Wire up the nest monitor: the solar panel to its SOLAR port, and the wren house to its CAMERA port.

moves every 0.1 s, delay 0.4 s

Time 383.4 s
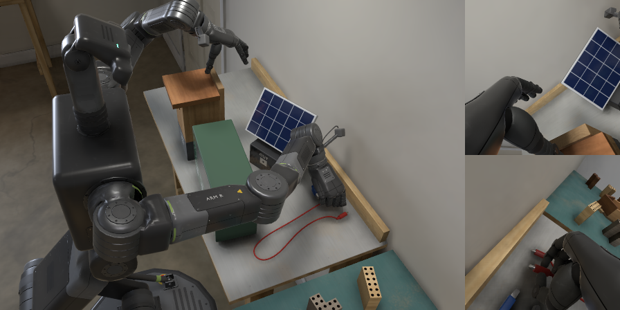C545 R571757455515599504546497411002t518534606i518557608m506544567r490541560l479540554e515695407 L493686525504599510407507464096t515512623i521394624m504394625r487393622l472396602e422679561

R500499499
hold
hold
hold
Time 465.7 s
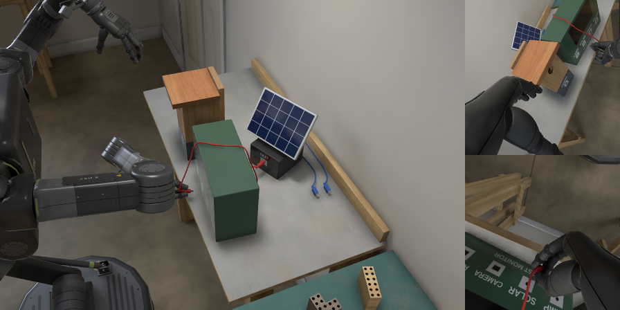C545 R461754463599516500484599495000t515541623i526557626m506546622r490543556l478542551e453690409 L412683533492599506404490525096t515512623i521394624m504394625r487393622l472396602e345679577

hold
R499499498501500498500
R500499498503500495500
R500499498504500493500
R501498498505500491500m499497499
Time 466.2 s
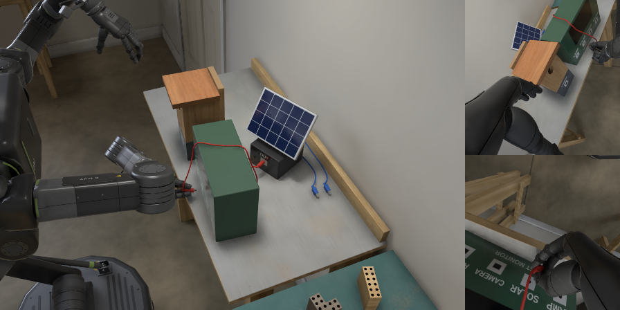C545 R463754464599515499485599495000t515541623i526557626m506546622r490543556l478542551e453690408 L412683533492599506404491525096t515512623i521394624m504394625r487393622l472396602e345679577

R501499498506500490500
R501500499506500490500m499496498e497503507
R502500500506500490500
R504500500506500490500t502511496i496489496m500497499
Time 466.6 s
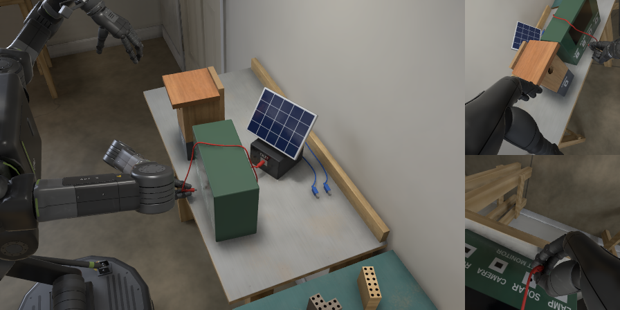C545 R463754463600506500494600500000t515541623i526557626m506547622r490543556l478542551e452691409 L412683533492599506404490525096t515512623i521394624m504394625r487393622l472396602e345679577

R504501500505500492500
R503500500503500495500
Ri496489496
hold
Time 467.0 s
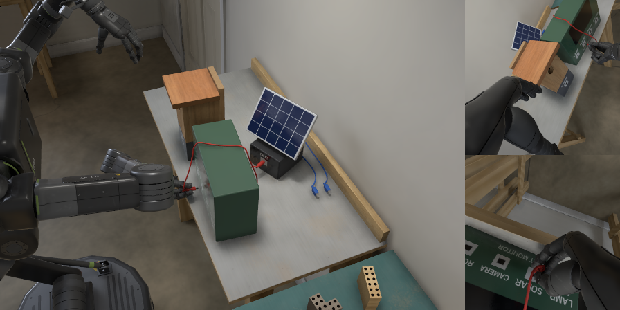C545 R464753463600492500508599509000t514542623i526556626m505547623r490543556l478542551e451693411 L412683533492599506404491525096t515512623i521394624m504394625r487393622l472396602e345678577

hold
R500499498501502498500
R501499498501503497500
R502499498
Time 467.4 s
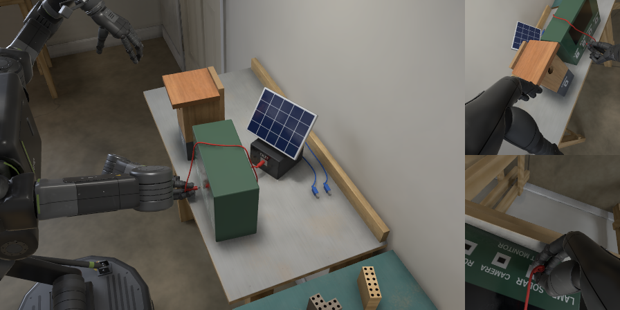C545 R465753464599487499513599511000t514541623i526557626m505546623r490543556l478542551e451694412 L412683533492599506404490525096t515512623i521394624m504394625r487393622l472396602e345678577

R502499499
R502499499
R502500499
R502499499
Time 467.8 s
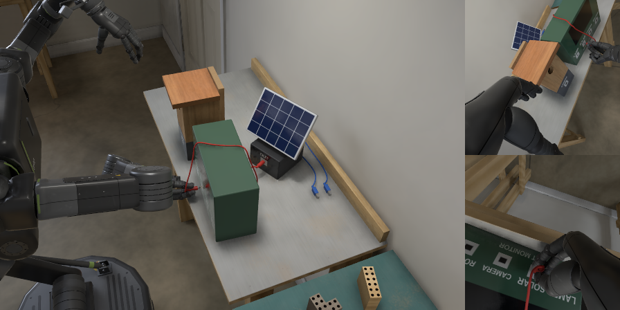C545 R466753463599485497515598512000t514541623i525557626m505546623r490543556l478542551e451694413 L412683533492599506404491525096t515512623i521394624m504394625r487393622l472396602e345678577

R502499500
R502499500
hold
hold
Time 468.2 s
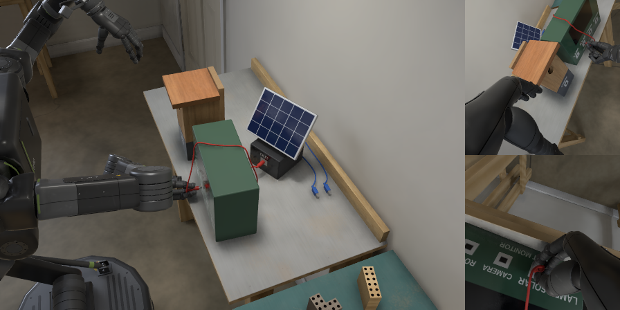C545 R467753463599485497515598511000t514541623i525557626m505546623r490543556l478542551e451694412 L412683533492599506404490525096t515512623i521394624m504394625r487393622l472396602e345678577

R502499499t502515494i496487495m500497498
R503499500t502517493i496486495m500496498
Rt502518493i496485495
R503500500
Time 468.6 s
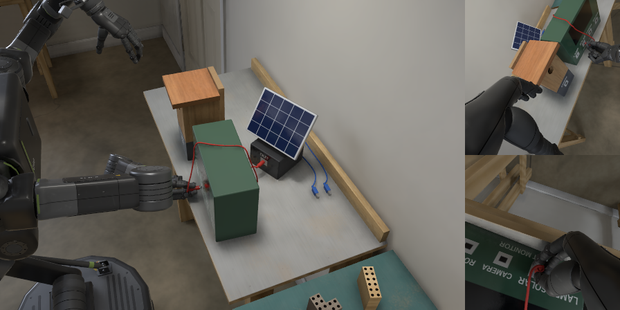C545 R467753464599485497515598511000t515541623i525557626m505546623r490543556l478542551e451694412 L412683533492599506404491525096t515512623i521394624m504394625r487393622l472396602e345678577

Rt502518492
R504499500t502519492m499495497
hold
R505498499
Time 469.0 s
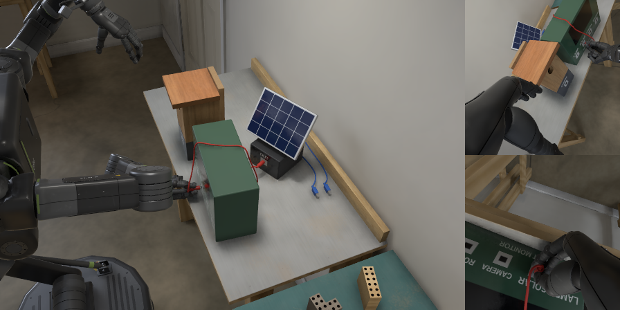C545 R467753464599485497515598512000t515541623i526556627m506545622r490543556l478542551e451694412 L412683533492599506404491525096t515512623i521394624m504394625r487393622l472396602e345678577

hold
Rm501495498
hold
hold
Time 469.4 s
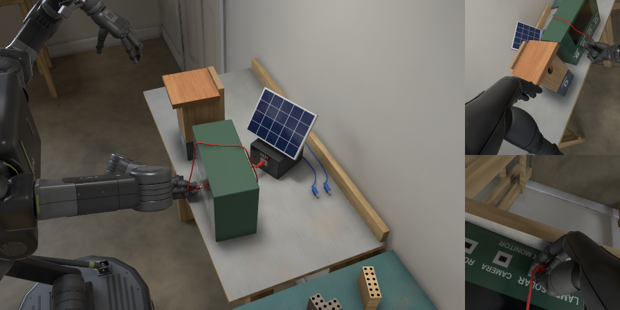C545 R468753464599485497515598512000t515543623i525551625m504545622r490543556l478542551e451694412 L412683533492599506404491525096t515512623i521394624m504394625r487393622l472396602e345678577

R503500499t501509497i498495498m500497498
Rt499500500i499500500m500500499
Rt499499500i500501500m500501500
Rt499499500i500502500m500502500
Rt499498499i500502499m499503500
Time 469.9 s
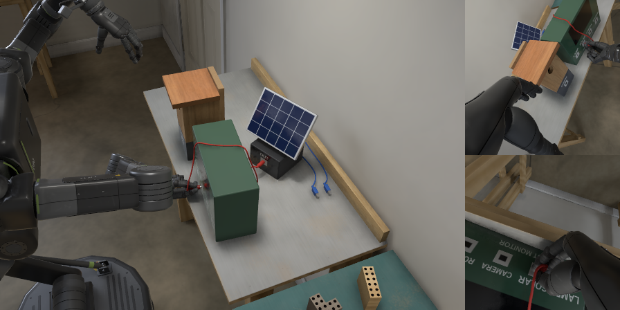C545 R468753464599485497515598512000t515543623i525551625m505545623r490543556l478542551e451694412 L412683533492599506404491525096t515512623i521394624m504394625r487393622l472396602e345678577

Rt499498500i500503500m499504501
Rt500491500i501511500m499515502r500498503l501498502
Rt500491501i499514500m500518503r501497504l501498503
Rt500492501i498513500m501521504r500498506l501498506
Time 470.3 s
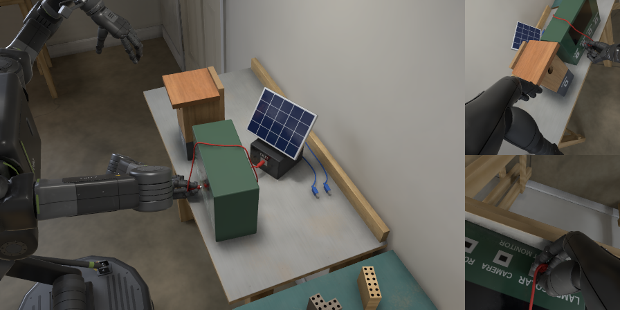C545 R468753464599485497515598512000t515540623i525553625m504546622r490543556l478542551e451694412 L412683533492599506404491525096t515512623i521394624m504394625r487393622l472396602e345678577

Ri498508500m503519504
Ri498503500m503517503
Rt500499500i500497500m504516502r500500502l500500502
Rt500499500i500495500r500500502l500500502
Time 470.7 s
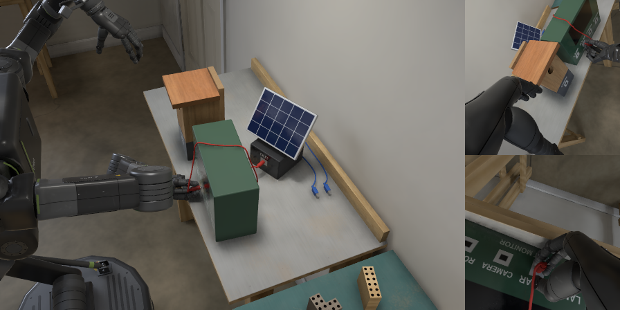C545 R469752464599485497515598512016t515532624i525566625m504558623r490540560l479540554e451693412 L412683533492599506404491525096t515512623i521394624m504394625r487393622l472396602e345678577

R498505496i500494500m504514501
Ri500495500m504513502r500500502l500500502
R497506495i500495500
Ri499494499
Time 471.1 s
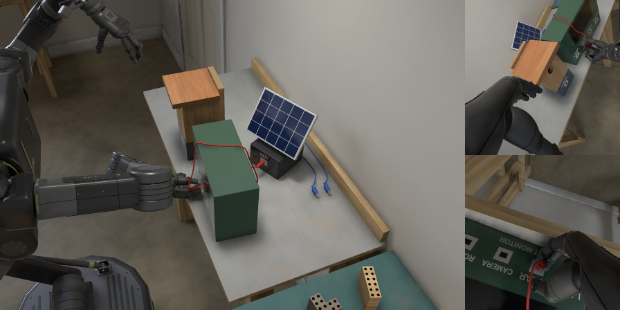C545 R469752465599485496515598513021t515530624i524567625m506564625r490540564l479539558e451693411 L412683533492599506404491525096t515512623i521394624m504394625r487393622l472396602e345678577

R496506495i499494499r500500501
hold
hold
Ri499494498
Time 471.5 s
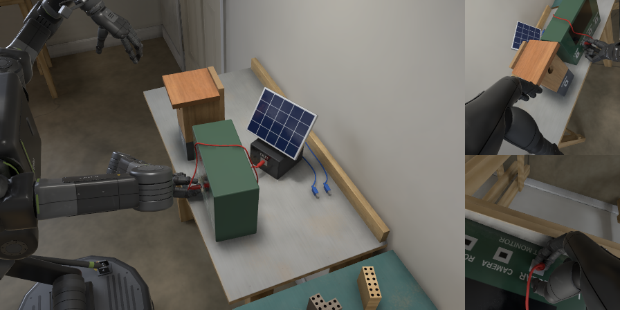C545 R469752465599485496516598514021t515530624i524566626m507565625r490540565l478539560e451693411 L412683533492599506404491525096t515512623i521394624m504394625r487393622l472396602e345678577

Ri499493498m502512501
hold
Rm502511501
Ri498493498
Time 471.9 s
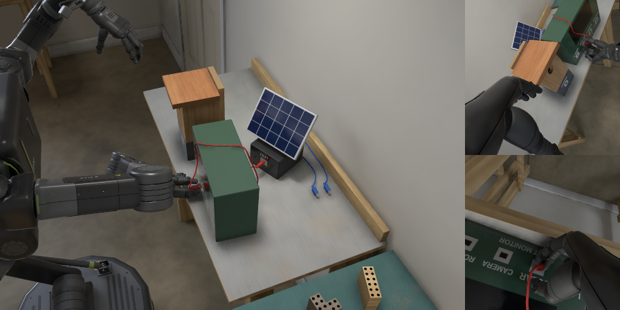C545 R469752464599485496516598514021t515530624i524566626m507565625r490540566l478539560e451693411 L412683533492599506404491525096t515512623i521394624m504394625r487393622l472396602e345678577

R497505496
R497504496496499505500
R497502497494499510500
R497501497494499513500
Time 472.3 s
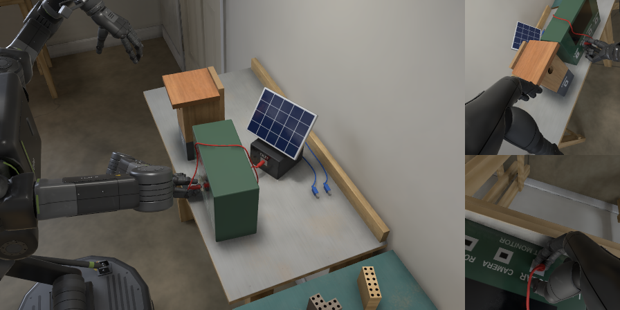C545 R469752464599485496516598514020t515530624i524565626m506565625r490540566l478539560e451693411 L412683533492599506404491525096t515512623i521394624m504394625r487393622l472396602e345678577

R496501498495499512500
R495501498496497508500m501508500
R494502498498495504500i500497499m500506501
R493502496499493502500i500498499
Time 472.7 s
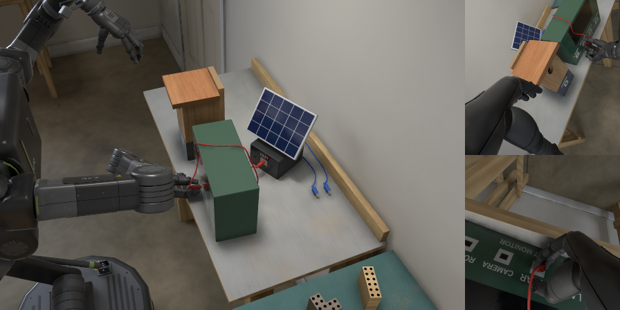C545 R469752464600496497504599510021t515530624i523563625m507567626r490540566l478539560e452691409 L412683533492599506404490525096t515512623i521394624m504394625r487393622l472396602e345678577

R492503495500491501500i500499499m500504501e503494493
R493502495501489500500m500502500
R493500496501489501500i501504501m499498499
R494499496501490501500m499496499
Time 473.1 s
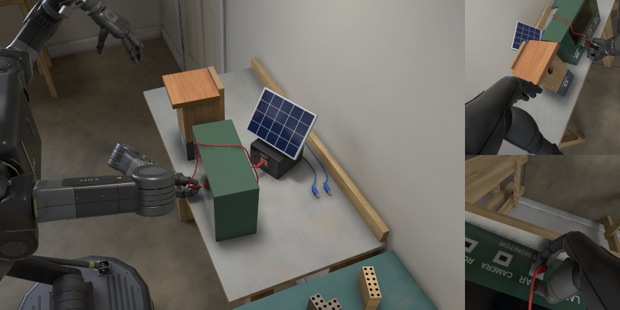C545 R467752464600504502496600508021t515530624i523560624m507570626r490540566l478539560e453689405 L412683533492599506404491525096t515512623i521394624m504394625r487393622l472396602e345678577

R495500496501491501500i501504501m499494499
R496501497500493501500i500502501m500494500
R498500498500495500500m500496500
hold
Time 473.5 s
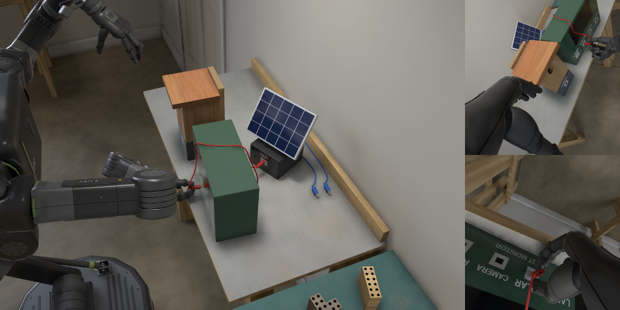C545 R465753463598505517494599508022t515530624i524562625m507570626r490540566l478539560e455687401 L412683533492599506404490525096t515512623i521394624m504394625r487393622l472396602e345679577

hold
R500499499
hold
hold
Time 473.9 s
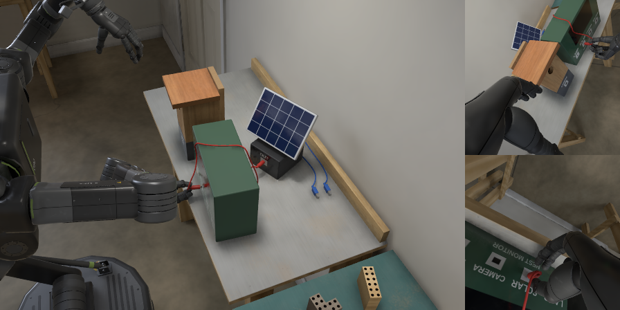C545 R463753462597505525492599508020t515530624i524565626m507565626r490540566l478539560e455686398 L412683533492599506404491525096t515512623i521394624m504394625r487393622l472396602e345679577

R499500498t500501500i500499500m500498500
R499500497t501507498i500496499m500496498r500500499l501500498
R499500497t500504500i500495500m500495500r501500500l501500500
hold
Rt500505499i499497499m500497499r500500499l500500499
Rt500499501i500499500m500499500r499500500l499500500
Rt500504499i500497499m500497499
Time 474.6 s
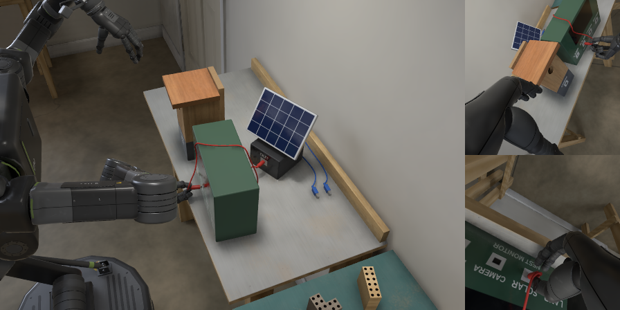C545 R463753462597505525493599508012t516534623i524561625m507561624r490540566l479539559e455686398 L412683533492599506404490525096t515512623i521394624m504394625r487393622l472396602e345679577

Rt501510496i499494498m499494498r500500498l500500498
Rt500502500i500498500m500498500r500500501l501500500
Rt500503499i500499500m500499500r501500500l501500500
Rt500502500r500500499l500500499
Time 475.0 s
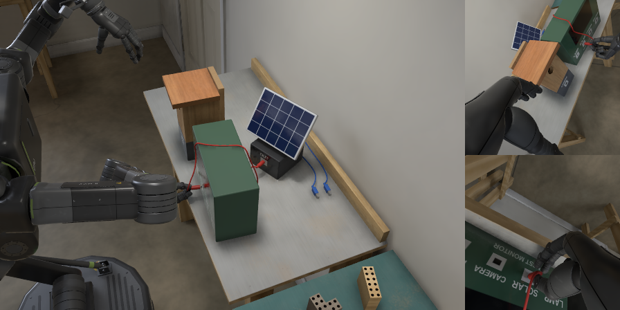C545 R463753462597505525492599508009t515535624i523559625m507558625r490540566l478539559e455686398 L412683533492599506404491525096t515512623i521394624m504394625r487393622l472396602e345679577

Rt500505498i500498499m500498499r500500497l500500498
Rt500506498l500500497
Rt500506498i499497499m500497499r500500497
Rt500507498m500497499r500500497l501501498
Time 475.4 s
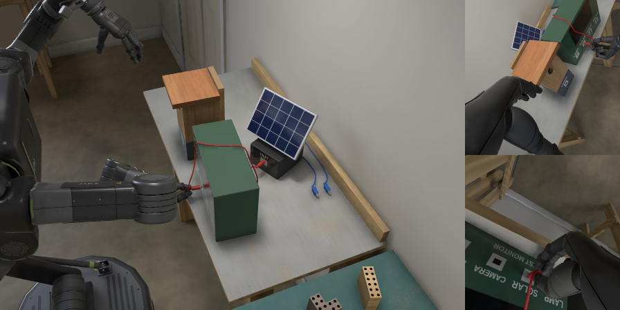C545 R463753462597505525492599508002t516539623i523556624m506556624r490540565l479539559e455686398 L412683533492599506404491525096t515512623i521394624m504394625r487393622l472396602e345679577

Rt500508497i499497499m500496498l501501498
Rt501509497i500496499r500501497l500501498
Rt501510497m499495498l500500498
Rt501511496i499495498r500501498l500500498
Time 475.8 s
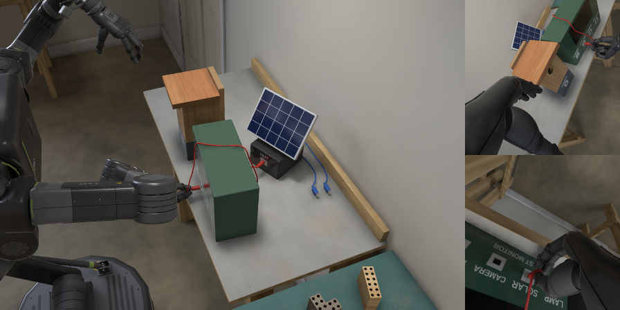C545 R463754462597505525492599508000t516541622i523555624m506555624r490540561l479539556e455686398 L412683533492599506404490525096t515512623i521394624m504394625r487393622l472396602e345679577

Ri499495498r500501498l500501498
Rt500507498i499496499
Rt500504498i499497499m501500500r500501498
R500498499t500503499l500501499
R501498499i499497499m500501501r499501499
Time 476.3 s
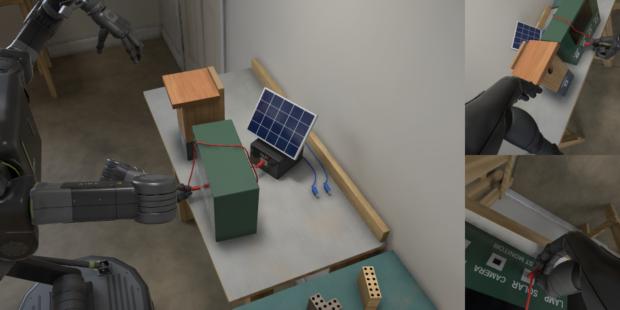C545 R463753462597505525492599508000t516543622i523555624m506552623r490541558l479540553e455686398 L412683533492599506404490525096t515512623i521394624m504394625r487393622l472396602e345679577

Rt499502500
R502499499
R504499500
R505499500
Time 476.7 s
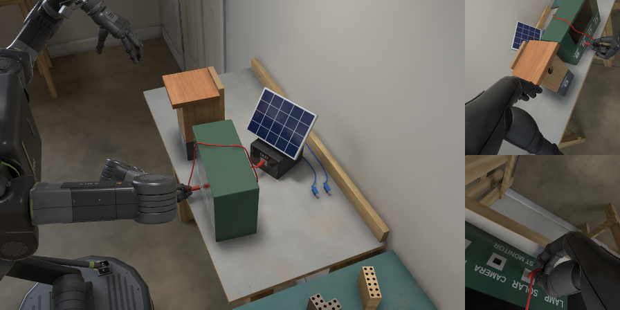C545 R463753462597505525492599508000t516542622i523555624m506552623r490542556l478542551e455686398 L412683533492599506404491525096t515512623i521394624m504394625r487393622l472396602e345679577

R505498501t500501500i500498500r500500501l500499501
R505499501
R505499501t500499500m501502502r500500502l501499502
R505499500i500499500r500499502l501499502
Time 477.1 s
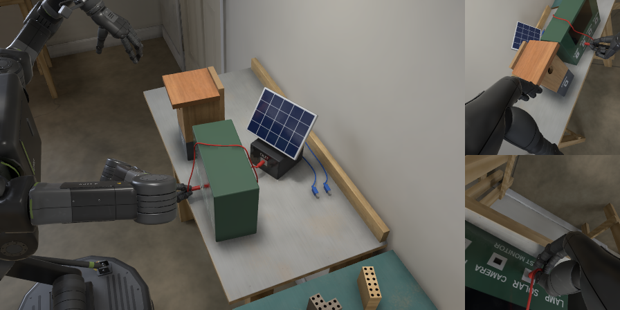C545 R464753462597506525492599508000t515542623i523555625m506551623r489542556l478542551e455686398 L412683533492599506404491525096t515512623i521394624m504394625r487393622l472396602e345679577

Rt500499500r500499503l501499503
R505499500t500499500m500504502r500499503
Rr500499503l500499503
R505499500t500499501i500501500r500500503
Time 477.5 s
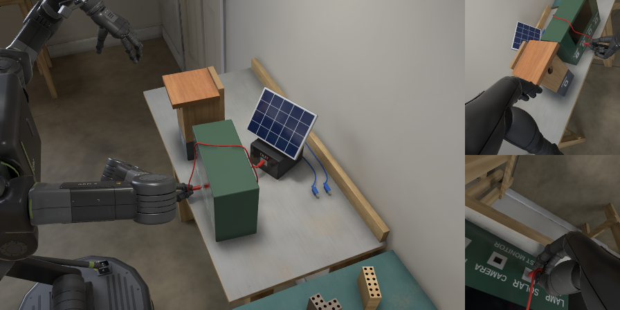C545 R464753462597506525492599508000t516541623i524555625m506550622r490542558l478541553e455686398 L411683533492599506404491525096t515512623i521394624m504394625r487393622l472396602e345679577

Rr500500502l500500502
Rm501505503r500500502
Rt500502499i500499500m501504502l501500501
R505500500t500508497i499496499m500501501
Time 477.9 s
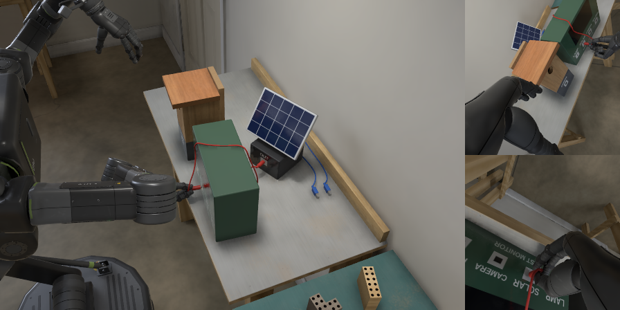C545 R464753462597506525492599508000t515539624i524555625m506550622r490541562l478539556e455686397 L412683533492599506404491525096t515512623i521394624m504394625r487393622l472396602e345679577

R506500500t501509497i499495499m500500501r500500499l501500499
Rt500505498i499497499m500501502l500500499
R507499500
Rt500504499
R508499501
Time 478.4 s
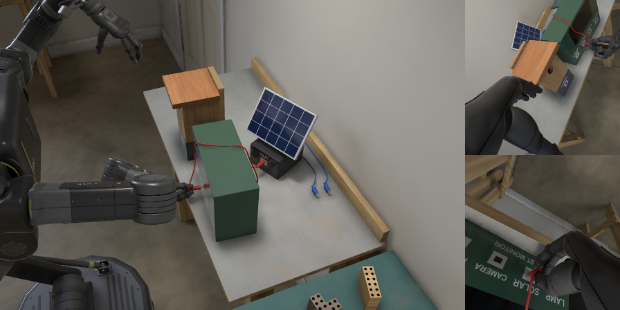C545 R464753462597506525492599508000t515541623i524554625m506550622r490541564l479539558e455686397 L411683533492599506404491525096t515512623i521394624m504394625r487393622l472396602e345679577

Re500495501
R507499501
hold
hold
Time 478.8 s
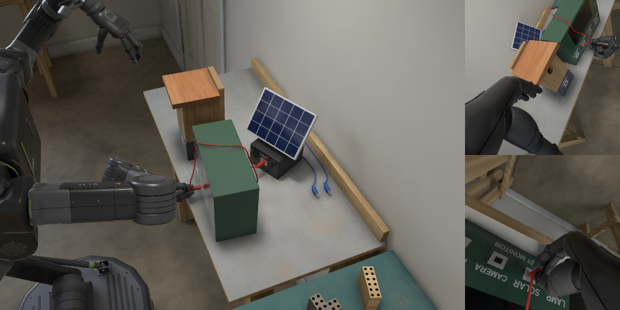C545 R465753462597506525492599508000t515541623i524554625m506549622r490541563l479539557e455686397 L411683533492599506404491525096t515512623i521394624m504394625r487393622l472396602e345679577

R505499500
L501499499
hold
hold
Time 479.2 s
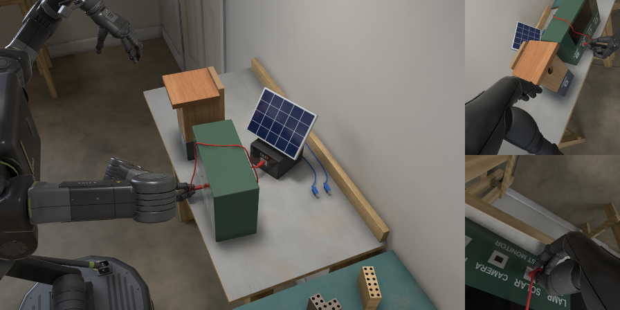C545 R466753463597506525492599508000t515541624i524554625m506549622r490541563l479539557e455685398 L411683533492599506404491525096t515512623i521394624m504394625r487393622l472396602e344678577

R504499500
R502499500
R501499499
hold
R500499499
R499499498
hold
Rt501505498i499496499m500501501
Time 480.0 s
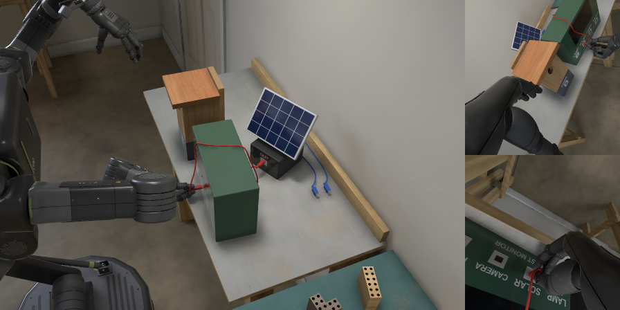C545 R465753463597505525492599508000t515541624i524555625m506549623r490541563l479539557e455685398 L412683533492599506404491525096t515512623i521394624m504394625r487393622l472396602e344678577

Rt501506498i499495499r500500499l500500499
Rt501507497m500500501r500501498
Rt501508497i499494498m500499500l500501498
Rt501509496i499493497m500498499r500501498
Rt501510496i498493497r500500498
R499499499t501511496m500498499r500500498l500500499
R498499498t501512496i498493498m500498499l500500499
Rt501510497i499494498m500499500
R498500499t501502499i499499499m500504501r500500502l501500502
Rt500493501i500505500m501510502r500500504l501498503
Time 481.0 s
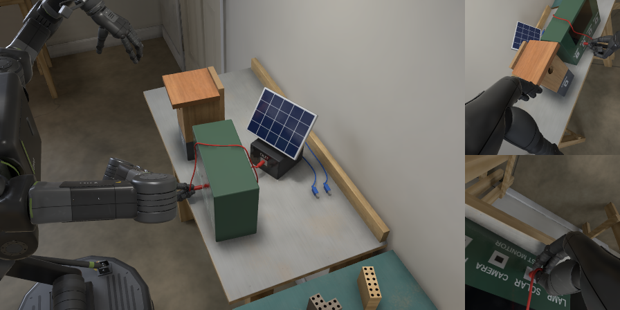C545 R465753462597505525493599508000t515543623i523554625m506548623r490541559l478540554e455685398 L412683533492599506404490525096t515512623i521394624m504394625r487393622l472396602e344678577

Rt500490501i500506500m501511502r500499504l501498504
Rt500489501i500506500m501512502r500500502
Rt500494501i500504500m500511503r500500502l500500502
Rm500508502r500500502
Ri500500501m500501501l500500501
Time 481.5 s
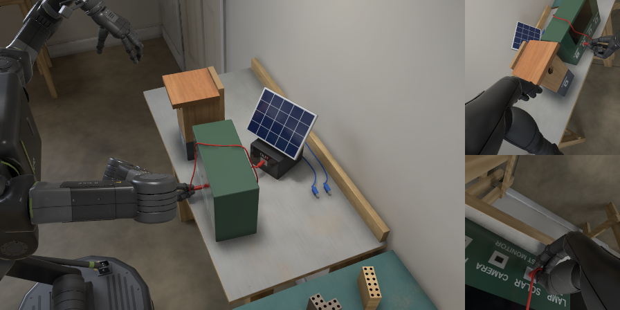C545 R465753462597505525493599508000t515541623i524557625m506552623r490541562l479539556e455685398 L412683533492599506404490525096t515512623i521394624m504394625r487393622l472396602e344678577

Rt500496500i500504500m500502500r500500502l500500501
Rr500499501
hold
Rt500498500
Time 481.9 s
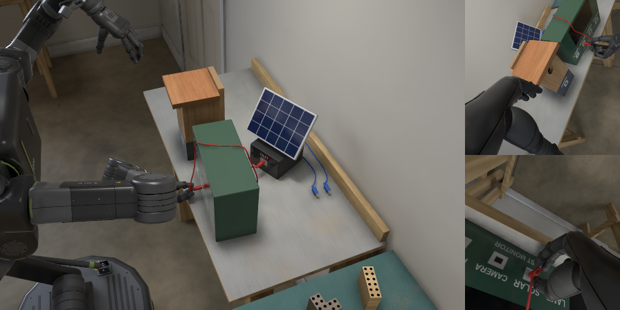C545 R465753462597505525492599508016t515533625i524562625m506564626r490541565l479539558e455685398 L412683533492599506404490525096t515512623i521394624m504394625r487393622l472396602e344678577

Rt500496500i500503500m500503500
hold
R499499499
hold
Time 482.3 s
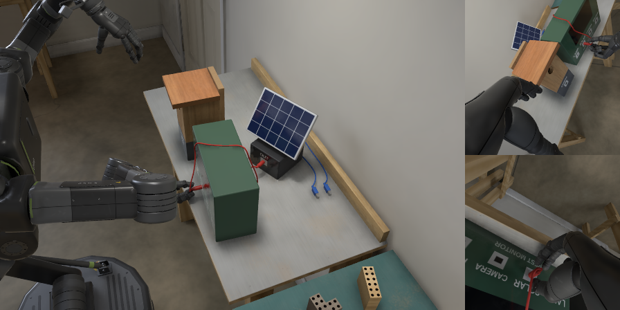C545 R465753462597505525492599508022t515529624i524565625m506566626r490540566l479539559e455685398 L412683533492599506404491525096t515512623i521394624m504394625r487393622l472396602e344678577

R498499498
R496499498
R492499497
R488498495
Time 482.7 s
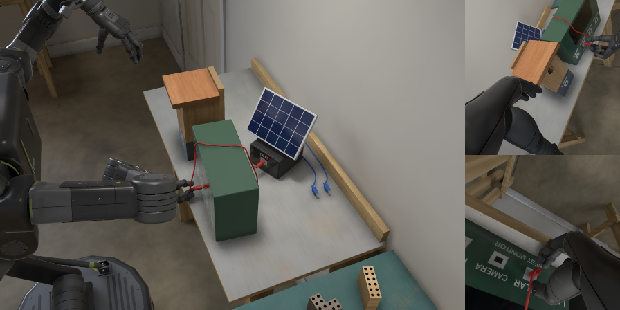C545 R465753462597505525493599508028t515526624i524568625m506568626r490540566l479539559e455685398 L412683533492599506404491525096t515512623i521394624m504394625r487393622l472396602e344678577

R485498494
R483498493e500502505
R483498494
R485498494500500500500
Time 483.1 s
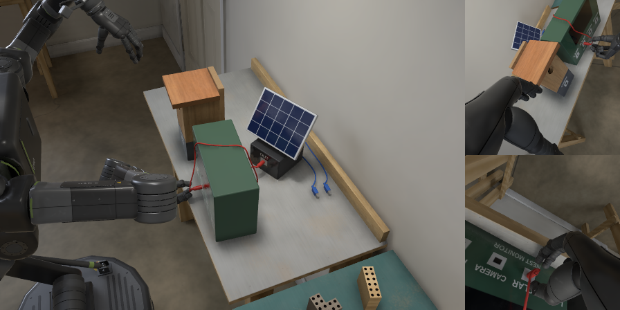C545 R462753461597505525492599508028t515525624i524568625m506568626r490540566l479539559e455686398 L412683533492599506404490525096t515512623i521394624m504394625r487393622l472396602e344678577

R488495496502500504500
R493491496506501510500
R497487497509502515500
R499486497510503517500
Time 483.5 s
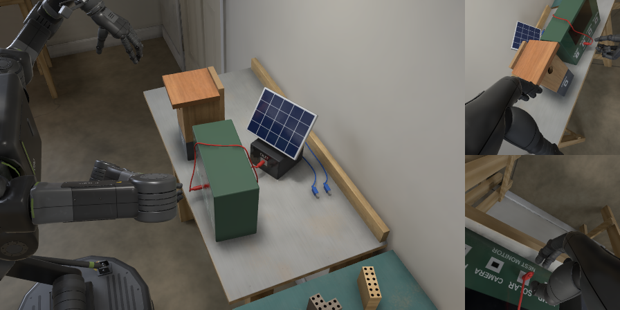C545 R455752459597506525492599508028t515525624i524568625m506568626r490540566l479539559e455687400 L412683533492599506404490525096t515512623i521394624m504394625r487393622l472396602e345679577

R499486498509503518500e502486469
R499487497509502517500
R499486497509502517500
R499486496510502517500
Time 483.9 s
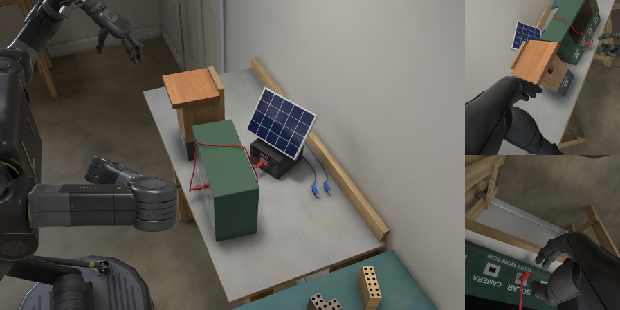C545 R453749458595521524474595519028t515525624i524568625m506568626r490540566l479539559e456684390 L412683533492599506404491525096t515512623i521394624m504394625r487393622l472396602e345679577

R499486496510503517500e495489468
R500486496509503517500
R500486497509502517500
R500487496509502518500
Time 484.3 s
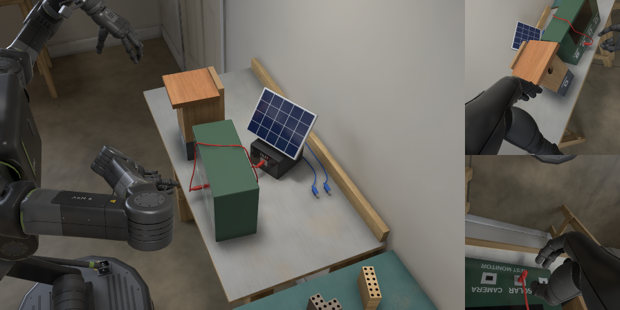C545 R452744457588541525453582532028t515525624i524568625m506568626r490540566l479539559e455680376 L412683533492599506404491525096t515512623i521394624m504394625r487393622l472396602e345679577

R501487496510502517500
R501487496510503517500
R500487496509503517500
R500487496509502517500
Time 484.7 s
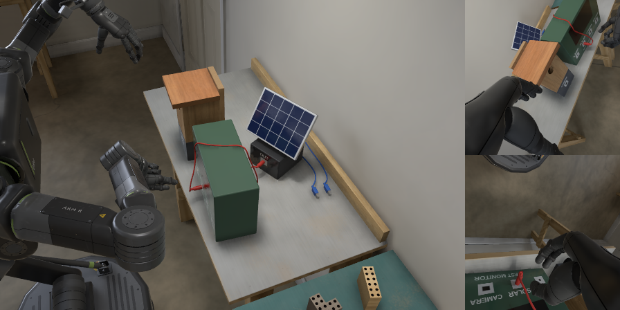C545 R451739456576558528436563544028t515525624i524568625m506568626r490540566l479539559e452676363 L412683533492599506404491525096t515512623i521394624m504394625r487393622l472396602e344678577

R500490497507501513500
R500495498504501507500
hold
hold
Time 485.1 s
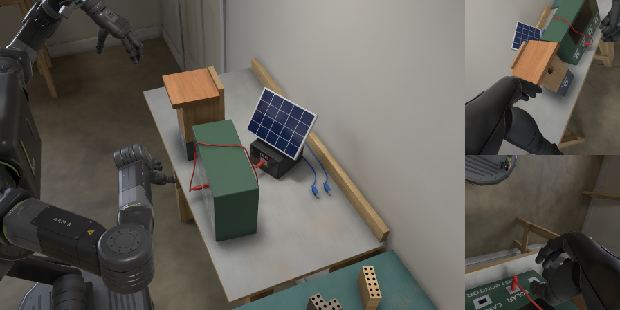C545 R451734455560572535424537554028t515525624i524568625m506568626r490540566l479539559e448676353 L412683533492599506404491525096t515512623i521394624m504394625r487393622l472396602e344678577

hold
hold
R500495498504501507500
R500490496507502514500
R500487495509502517500
